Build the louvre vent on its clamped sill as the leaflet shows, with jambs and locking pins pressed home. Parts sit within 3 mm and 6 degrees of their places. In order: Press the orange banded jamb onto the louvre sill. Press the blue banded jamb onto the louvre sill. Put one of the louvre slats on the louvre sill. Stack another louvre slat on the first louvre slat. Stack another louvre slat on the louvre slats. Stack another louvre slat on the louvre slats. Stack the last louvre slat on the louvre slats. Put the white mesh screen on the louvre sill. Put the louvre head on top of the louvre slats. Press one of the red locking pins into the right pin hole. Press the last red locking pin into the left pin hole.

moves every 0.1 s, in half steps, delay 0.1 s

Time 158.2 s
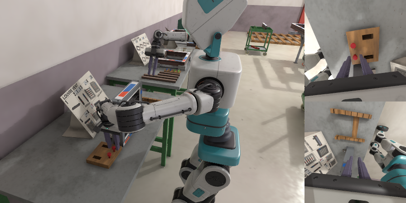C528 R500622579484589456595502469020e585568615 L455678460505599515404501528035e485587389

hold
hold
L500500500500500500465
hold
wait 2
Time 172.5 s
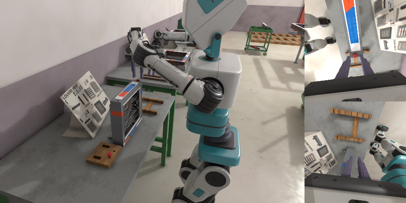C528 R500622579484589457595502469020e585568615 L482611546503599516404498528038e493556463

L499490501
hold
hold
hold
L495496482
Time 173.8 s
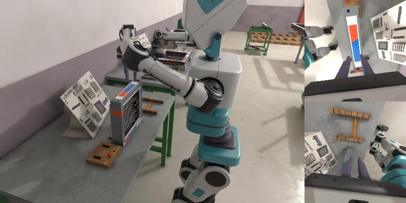C528 R500622579484589456595502469020e585568615 L473606515502599514404498528038e485552431

L470508407493500499500e496502429
L469504409493500502500
L470500410493500502500
L471500411494500500500
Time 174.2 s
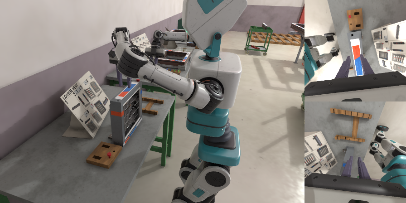C528 R500622579484589456595502469020e585568615 L466607495501600510404499528038e484553416

L470500413494500500500e507506440
L471498411494500500500
L471498411494500500500
L470500410493500502500
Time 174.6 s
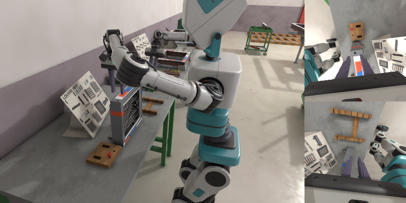C528 R500622579484589456595502469020e585568615 L460607476501600506404499528038e486555402

L470506410493500502500e516508449
L473518413494500500500
L476532418494500500500
L479556435
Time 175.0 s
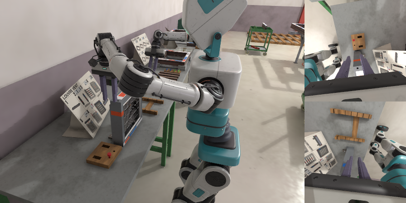C528 R500622579484589456595502469020e585568615 L454609457501600502404500528038e490559390

L485578455497500500500
L492590476497500500500e501530479
L498592490
L500592497
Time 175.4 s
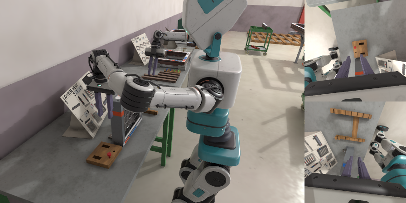C528 R500622579484589456595502469020e585568615 L451626448501600500404501528038e490567385

L501594499
L500594500e494530500
L500594500
L499584501
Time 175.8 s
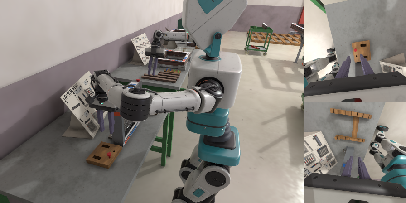C528 R500623579484589457595502469020e585569615 L451647448501600500404501528038e489574384

L500576500
L500566500
L500558500
L499548499
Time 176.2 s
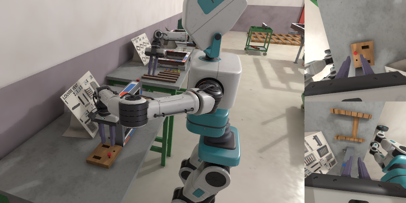C528 R500622579484589457595502469020e585568615 L451663448501600500404501528038e487580386

L500538500e496508507
L500528500
L500518500
L500510500
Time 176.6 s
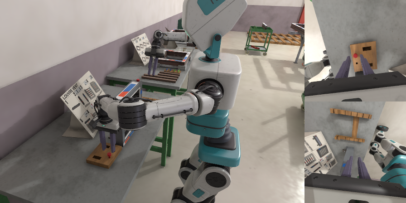C528 R500623579484589456595502469020e585569615 L451671448501600500404501528038e487582387

L500504500
hold
hold
L500502500
L500506500
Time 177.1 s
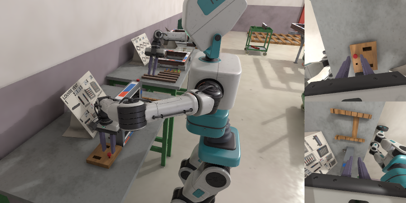C528 R500622579484589456595502469020e585569615 L451672448501600500404500528038e486583387

L501510501
L500510503
L499510501
L499512499
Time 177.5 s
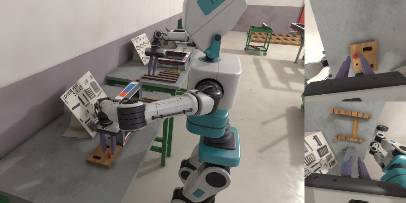C528 R500622579484589456595502469020e585569615 L451674448501600500404501528038e486584387

L499512499
L500512500
L501512501
L500510500
